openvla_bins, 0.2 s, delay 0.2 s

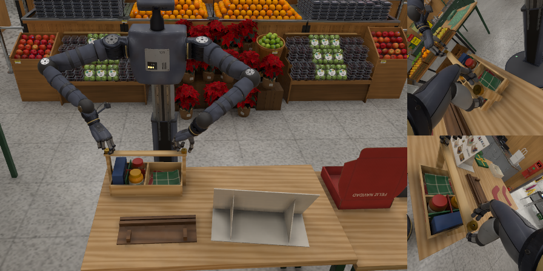R -460 65 1697, -3 83 56, 73 40 -55, 41, tips 15 19 125, 24 75 126, 6 74 125, -10 41 62, -21 39 58. L -94 66 1709, -2 83 56, 95 20 -26, 40, tips 15 -19 124, 24 -74 125, 6 -74 125, -10 -40 64, -22 -39 58. Base. Camera 1231, 2 -83 -56

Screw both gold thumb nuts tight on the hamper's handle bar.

128 128 128 129 88 101 107 128 128 128 127 129 128 128 128 128 128 128 129 128 128 128 128 129 128 130 88 101 106 128 128 128 128 128 128 128 128 128 128 128 128 128 128 129 128 128 128
